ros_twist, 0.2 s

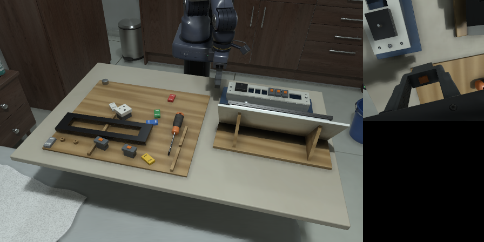R 518 135 123, 0 -1 -100, 100 -2 0, 43. Base. Camera 1483 125 715, -76 -10 -64, -14 99 0

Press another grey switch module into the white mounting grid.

twist: {linear: {x: -0.053, y: 0.259, z: -0.003}, angular: {x: 0.01, y: -0.03, z: -0.11}}
gripper: {position: 0.033}
cmd_vel: {linear: {x: 0.000, y: 0.000}, angular: {z: 0.00}}
